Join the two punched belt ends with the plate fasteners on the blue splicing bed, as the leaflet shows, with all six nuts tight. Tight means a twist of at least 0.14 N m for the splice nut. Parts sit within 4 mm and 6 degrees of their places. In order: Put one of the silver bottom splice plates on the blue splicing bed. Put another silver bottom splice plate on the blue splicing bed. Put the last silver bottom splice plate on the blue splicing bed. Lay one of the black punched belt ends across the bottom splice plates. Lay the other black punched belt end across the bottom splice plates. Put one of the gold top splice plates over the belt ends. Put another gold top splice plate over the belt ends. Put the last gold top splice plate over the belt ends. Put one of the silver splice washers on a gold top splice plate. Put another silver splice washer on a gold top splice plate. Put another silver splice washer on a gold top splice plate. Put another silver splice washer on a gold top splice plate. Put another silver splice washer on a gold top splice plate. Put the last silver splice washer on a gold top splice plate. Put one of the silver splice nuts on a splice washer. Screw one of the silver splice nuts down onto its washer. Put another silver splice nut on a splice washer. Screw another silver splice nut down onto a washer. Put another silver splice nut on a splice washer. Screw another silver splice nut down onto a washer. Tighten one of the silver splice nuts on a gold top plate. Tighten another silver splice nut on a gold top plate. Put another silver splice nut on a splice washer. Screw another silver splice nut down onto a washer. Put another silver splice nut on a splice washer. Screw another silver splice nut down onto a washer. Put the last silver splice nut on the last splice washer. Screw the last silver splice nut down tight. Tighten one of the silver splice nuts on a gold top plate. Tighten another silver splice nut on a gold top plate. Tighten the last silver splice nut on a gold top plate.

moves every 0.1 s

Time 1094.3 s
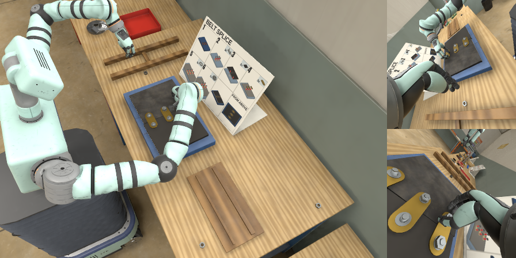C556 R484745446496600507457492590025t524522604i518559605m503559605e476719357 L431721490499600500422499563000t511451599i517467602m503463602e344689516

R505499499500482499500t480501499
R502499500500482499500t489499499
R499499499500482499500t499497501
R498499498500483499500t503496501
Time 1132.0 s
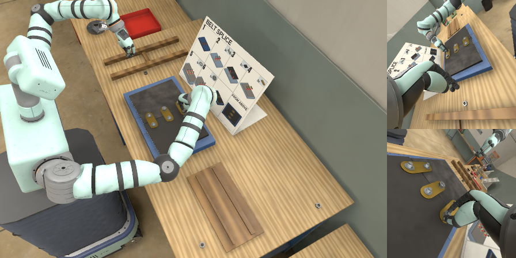C556 R492745435498600502437497578000t513531604i513550605m505537557e477717355 L431721491499600500422499563000t511451599i517467602m504464602e344689516

hold
R500498498500503500500m500500498
R499498498500506500500
R499498498500507500500
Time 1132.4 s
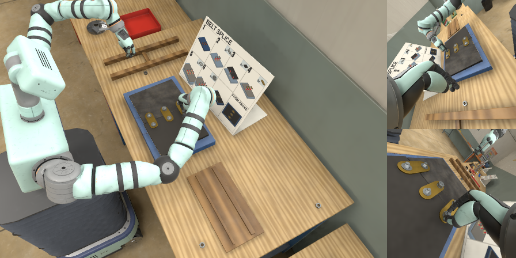C556 R491745435498600502442498581000t513531604i513551605m505537554e477717354 L431721491499600500422499563000t511451599i517467602m504464602e344689516

R499498498500506500500m500501498
R499498499500505500500
R499498499500504500500
R500498498500504500500
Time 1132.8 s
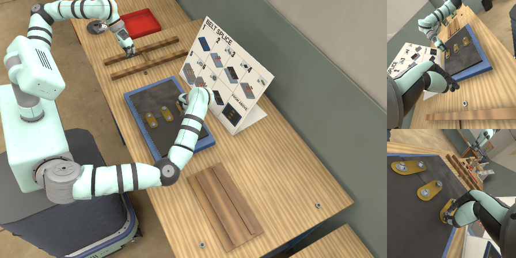C556 R491745435499600502448498585001t512530604i514550605m505538553e478717352 L431721491499600500422499563000t511451599i517467602m504464602e344689516

R500498498500503500500
R500498498500503500500
R500499498501504500500t503512495
R500499498501503500500
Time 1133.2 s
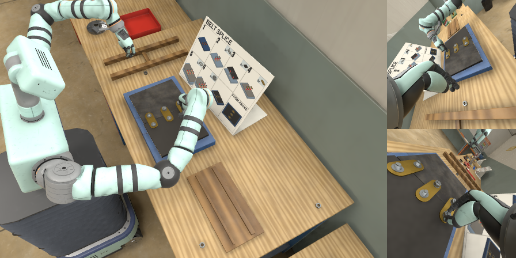C556 R491745435499600502452497588001t512531603i514550605m505538553e478718350 L431721491499600500422499563000t511451599i517467602m504464602e344689516

R500498498500503500500
R500499499500504500500
R500499499500504500500
R500498498500503500500
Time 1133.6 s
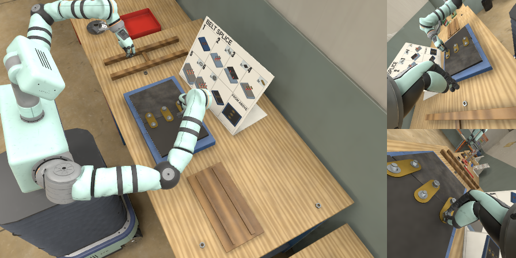C556 R491745435499600502457497590001t512530603i514550605m505538553e478718349 L431721491499600500422499563000t511451599i517467602m504464602e344689516

R500498498500503500500t505513496i502487495
R500498498500504499500
R500498498500504499500
R500498498500503500500
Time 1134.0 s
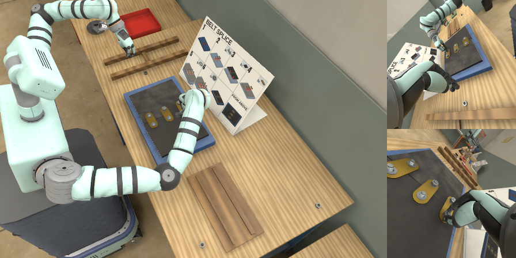C556 R491745435499600502461498592001t512531604i515550605m505538553e478718348 L431721491499600500422499563000t511451599i517467602m504464602e344689516

R500499498500503500500
R499499498500504500500
R499498498500504500500
R500499498500503500500
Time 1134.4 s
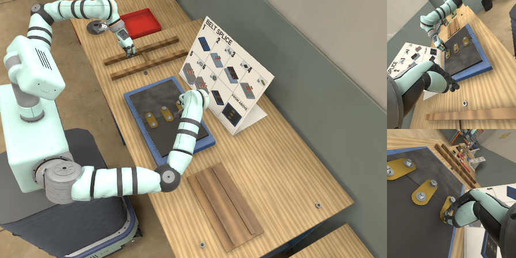C556 R491745435499600502466498594001t512531604i515550605m505538553e478718347 L431721491499600500422499563000t511451599i517467602m504464602e344689516

R500499498500503500500t507513495
R500499498500504500500
R500499499500504500500
R500499498500503500500
